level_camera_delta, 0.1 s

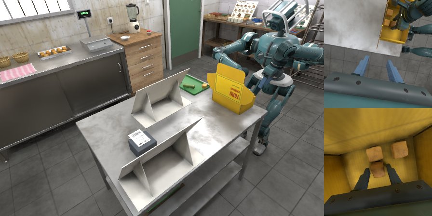R 454 783 1096, -21 97 -14, -59 -1 81, 47. L 523 537 886, -16 97 18, 81 3 58, 50. Base. Camera 1634, -4 60 80, 100 6 0

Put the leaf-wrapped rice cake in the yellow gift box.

R501482500 B500500500
